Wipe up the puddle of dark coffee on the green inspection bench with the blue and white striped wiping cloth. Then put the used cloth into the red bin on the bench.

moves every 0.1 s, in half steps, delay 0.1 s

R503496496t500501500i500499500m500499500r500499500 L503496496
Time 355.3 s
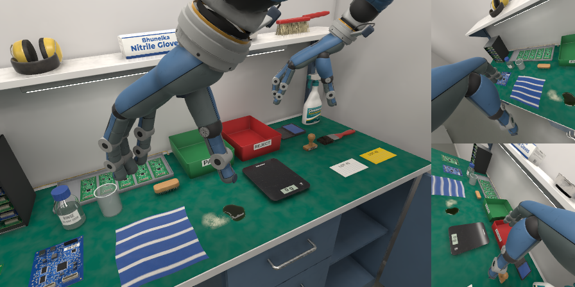C529 R572580462500600500406500533154t526483696i537667699m507668700r478668694e630453370 L479562343500600500594500467154t526517696i537333698m507332700r478331694e548481226

R490498490500498500500t500509502i500491501m500491500r500491500
R473504476500496500500t500511502i500488501m500488500r500488500
R446512456500490500500t500516501i500486500m500488500r500488500
R421520439502486499500i500488500m500488500r500488500e454524487
R403526428503484501500t500509499i500488500m500488500r500488500e445530482
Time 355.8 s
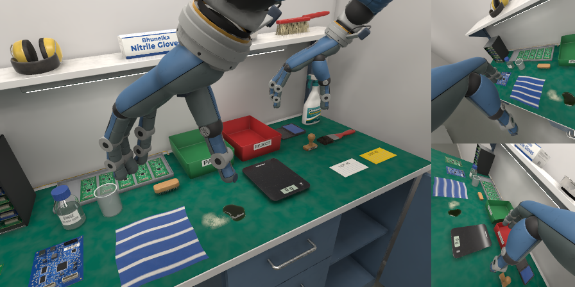C529 R566581457500600499405500530129t527498699i537651700m507655700r478655694e629454369 L479562343500600500594500467154t526517696i537333698m507332700r478331694e548481226

R398530422501482502500t500511500i500487500m500488500r500488500e442534482
R397530420501482502500t500512500i500488500m500488500r500488500
R397528420499482503500t500512500i500488500m500488500r500488500
R397526420499482503500t500510500i500495500m500488500r500488500e446538489 L504496498
R397528420499482503500t500509500i500495500m500495500r500495500e444540490
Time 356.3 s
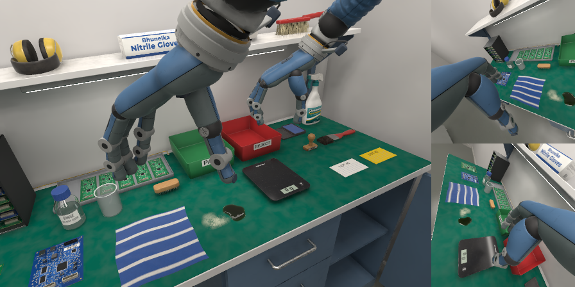C529 R541589440501600500401501516090t527516698i537631700m507633700r478633694e617460362 L479562343500600500594500467154t526517696i537333698m507332700r478331694e548480226

R396528418500482504500t500503500i500497500m500495500r500496500e443544488
R394528419500482504500t500502500e444546490
R397528420500482504500m500498500e445550491
R395528421500482504500t500508500i500495500m500497500e444552494
R397530420499482503500t500502500i500498500m500499500e454546512
